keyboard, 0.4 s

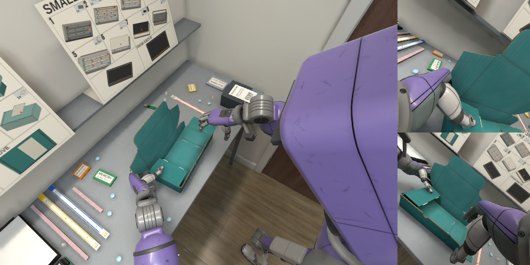R 59 634 424, -12 99 8, -93 -14 35, 84, tips 15 -3 125, 21 96 126, 4 96 125, -12 97 122. L -177 705 321, 30 45 84, 95 -16 -26, 67, tips 15 -3 124, 21 -85 125, 4 -86 125, -12 -86 121. Base. Camera 1620, 0 83 56, 100 0 0

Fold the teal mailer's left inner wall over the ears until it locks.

R> d1 L> a2 f1 s7 k10 q8 l1 z11 thumb 0 3 0 index 0 -2 0 middle 0 -2 0 ring 0 -2 0
